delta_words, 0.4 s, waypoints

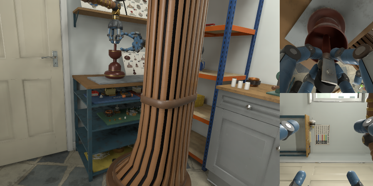R -104 -65 1396, -69 0 -73, -51 -71 48, 140, tips 0 -80 179, 80 0 179, 0 80 179, -80 0 179. L -219 -68 1559, 0 100 0, 85 0 52, 29, tips 0 24 179, 24 0 179, 0 -25 179, -24 1 179. Base. Camera 1123, 1 24 97, 100 -6 0

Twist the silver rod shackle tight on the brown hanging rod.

R right 0 open 1t500500500i500500500m500500500r500500500 L down 1 cw 39 close 18t500484491i478501487m500522487r521500487 B500500500
